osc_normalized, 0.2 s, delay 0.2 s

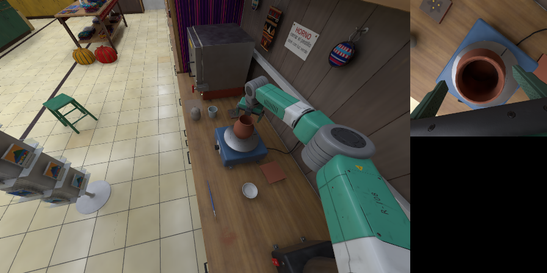R 264 -657 1136, -1 -24 -97, -100 3 0, 110. Base. Camera 233 -65 1688, 27 -53 -81, -89 -45 0

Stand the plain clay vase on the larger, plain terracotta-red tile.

[0.004, 0.002, -0.064, 0.000, 0.000, 0.000, -1.00, 0.000, 0.000, 0.000]
